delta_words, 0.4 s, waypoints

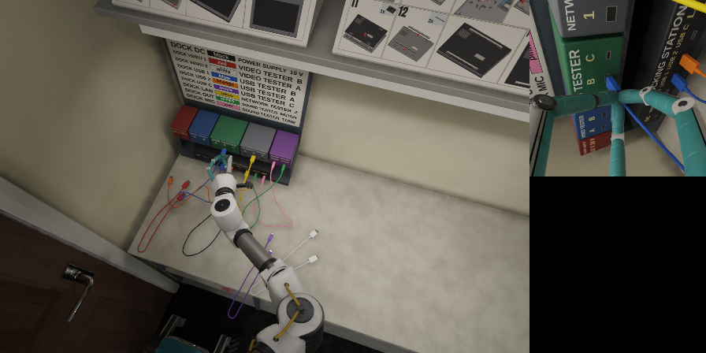R -149 943 574, -15 40 90, -52 75 -42, 0, tips 0 -5 199, 4 4 201, -5 3 201. Base. Camera 1097, 1 88 47, 100 -1 0

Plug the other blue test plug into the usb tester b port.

R right 2 up 3 away 7 tipnear 1 tipright 6t500504499i491493496m509495496 B500500500
